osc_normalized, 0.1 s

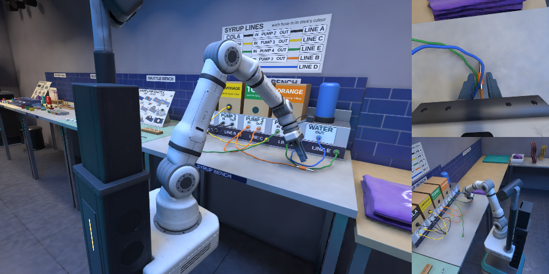R 538 -244 54, 6 -50 -87, -99 -13 0, 23. Base. Camera -331 -458 348, 72 64 -27, 67 -74 4

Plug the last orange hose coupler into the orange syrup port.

[-0.003, 0.020, -0.001, 0.000, 0.000, 0.000, 0.58, 0.000, 0.000, 0.000]
